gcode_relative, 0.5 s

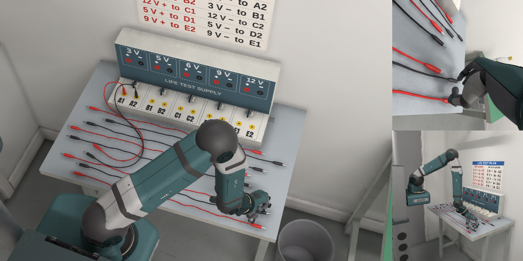R 385 -333 17, -12 -30 -95, 93 -38 0, 11, tips 17 29 106, 18 65 107, 6 43 74. Base. Camera -316 -374 1517, 52 20 -83, 36 -93 0

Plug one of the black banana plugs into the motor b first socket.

G91 G1 X13.3 Y-5.0 Z-20.3 A-2.8 B1.0 C3.8 S4.9
M100 (thumb) 0.2 0.9 2.0
M100 (index) -0.2 -0.1 2.5
M100 (middle) 0.0 -0.3 2.1
